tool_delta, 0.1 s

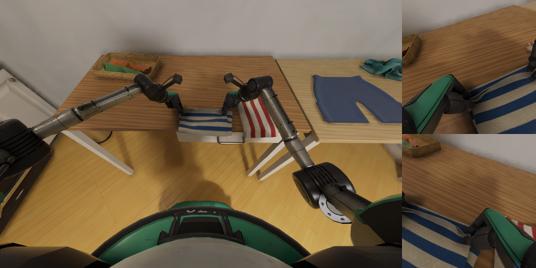R 107 478 438, -38 90 -22, 0 24 97, 0, tips 14 37 126, 17 51 126, 7 45 63, -10 43 56, -22 42 51. L -91 476 430, 38 90 -22, 0 -23 -97, 0, tips 14 -41 126, 16 -54 126, 6 -45 63, -10 -43 56, -22 -42 51. Base. Head 0 52. Camera 1316, 0 84 54, 100 0 0

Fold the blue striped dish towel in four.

R499501503500500500500t503524492i504480492m500500500r500500500l501499500 L498506504500500500500t502477492i504523491m500501501l500500500 B500500500 E500500
